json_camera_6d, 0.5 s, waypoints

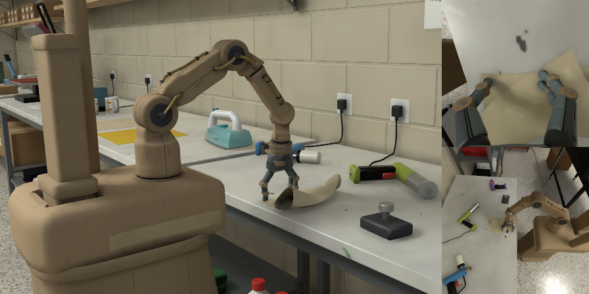R 157 126 1480, 0 93 38, 86 -19 47, 69, tips 0 -42 122, 10 41 123, -10 41 123. Camera 445, -4 -98 -20
{"arm": {"position": [0.157, 0.126, 1.480], "rotation": [-0.505, -0.325, 0.800, 0.863, -0.190, 0.467], "gripper": 0.069, "thumb": [0.000, -0.042, 0.122], "index": [0.010, 0.041, 0.123], "middle": [-0.010, 0.041, 0.123]}}

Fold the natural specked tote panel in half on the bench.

{"arm": {"position": [0.161, 0.127, 1.483], "rotation": [-0.514, -0.324, 0.794, 0.858, -0.203, 0.472], "gripper": 0.079, "thumb": [0.000, -0.050, 0.122], "index": [0.010, 0.047, 0.123], "middle": [-0.010, 0.049, 0.123]}}
